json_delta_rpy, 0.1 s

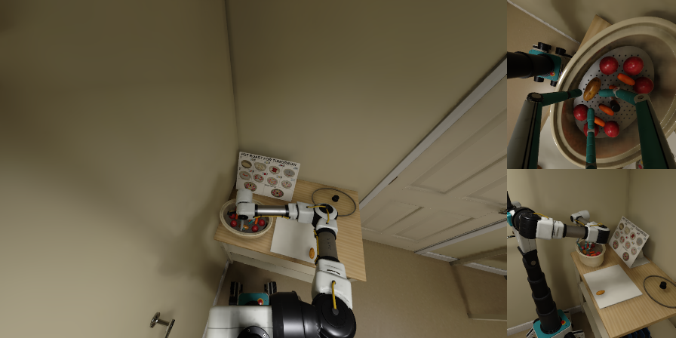R 458 48 122, -6 2 -100, 96 -26 -6, 40, tips 0 -28 199, 22 12 199, -22 12 198. Base. Camera 51 -4 1195, 61 0 -79, 0 -100 0

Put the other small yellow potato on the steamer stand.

{"arm": {"position": {"x": -5.3, "y": -15.2, "z": 7.9}, "rotation": {"roll": 0.1, "pitch": -0.1, "yaw": 3.7}, "grip": 0.25}}
